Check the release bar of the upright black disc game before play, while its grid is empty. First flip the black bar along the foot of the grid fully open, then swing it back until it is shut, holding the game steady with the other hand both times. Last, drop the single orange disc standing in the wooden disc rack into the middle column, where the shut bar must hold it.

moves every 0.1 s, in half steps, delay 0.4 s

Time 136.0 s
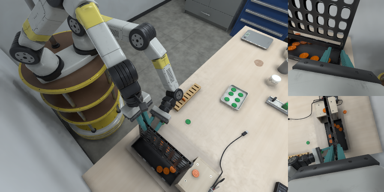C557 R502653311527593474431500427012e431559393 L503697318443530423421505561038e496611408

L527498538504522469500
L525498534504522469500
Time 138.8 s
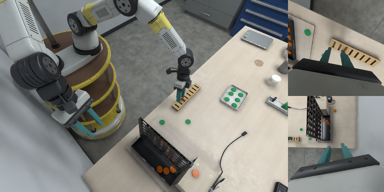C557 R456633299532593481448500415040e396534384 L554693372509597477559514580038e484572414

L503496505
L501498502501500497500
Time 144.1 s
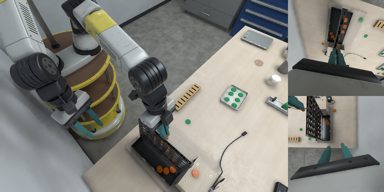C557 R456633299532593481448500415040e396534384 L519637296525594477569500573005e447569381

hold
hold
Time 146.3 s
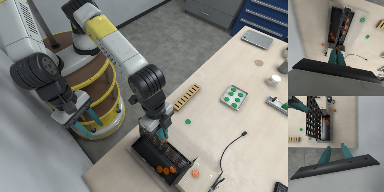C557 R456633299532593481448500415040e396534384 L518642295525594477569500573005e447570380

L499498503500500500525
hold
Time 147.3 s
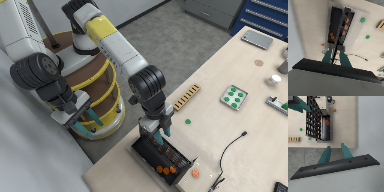C557 R456633299532593481448500415040e396534384 L518643295525594477569500573030e447570380

L493422524
L493424524
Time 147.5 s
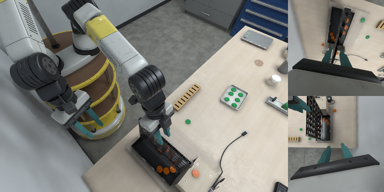C557 R456633299532593481448500415040e396534384 L518642295524594477569500573030e447570380

L493438522
L496458518
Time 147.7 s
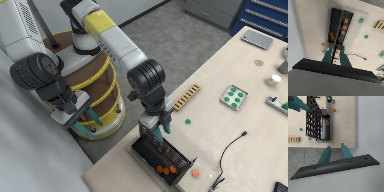C557 R456633299532593481448500415040e396534384 L518637297524594477569500573030e446568381

L498472513
L497486506
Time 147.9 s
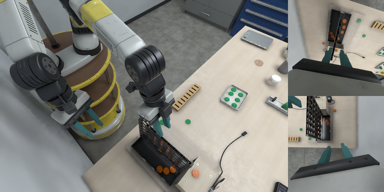C557 R456633299532593481448500415040e396534384 L517629299525594476569500573030e445564384

hold
hold
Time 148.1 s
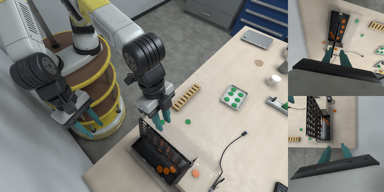C557 R456633299532593481448500415040e396534384 L516622301525594476569500573030e444561386

hold
hold
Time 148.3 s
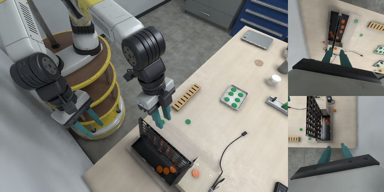C557 R456633299532593481448500415040e396534384 L516620302525594477569500573030e444560387

hold
hold
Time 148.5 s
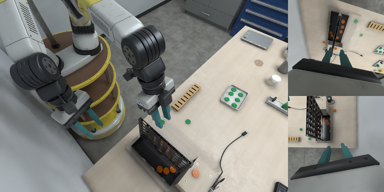C557 R456633299532593481448500415040e396534384 L516620302524594477569500573030e444560387

hold
hold
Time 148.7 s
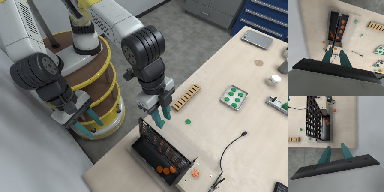C557 R456633299532593481448500415040e396534384 L516620302524594477569500573030e444560387

hold
hold
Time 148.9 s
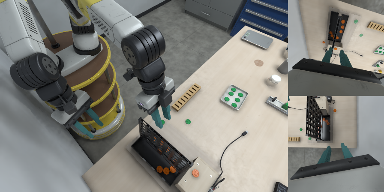C557 R456633299532593481448500415040e396534384 L516620302524594477569500573030e444560387

hold
hold
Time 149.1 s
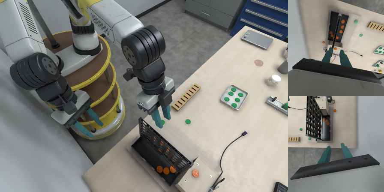C557 R456633299532593481448500415040e396534384 L516620302524594477569500573030e444560387

done
